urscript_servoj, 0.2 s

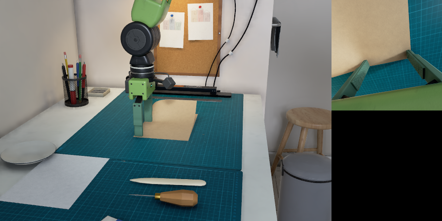R joints 1 53 106 0 21 -2, 845 -10 16, 0 0 -100, -3 100 0, 102. Torso joints 659. Base. Camera 572 921 387, 21 -92 -32, -98 -22 -1
servoj([0.0122, 0.9194, 1.8547, -0.0014, 0.3671, -0.0433])
rq_move(5)
set_torso([0.659])
set_base([0.000, 0.000, 0.0000])

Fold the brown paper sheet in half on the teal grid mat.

servoj([0.0103, 0.9111, 1.8578, -0.0003, 0.3717, -0.0424])
rq_move(30)
set_base([0.000, 0.000, 0.0001])
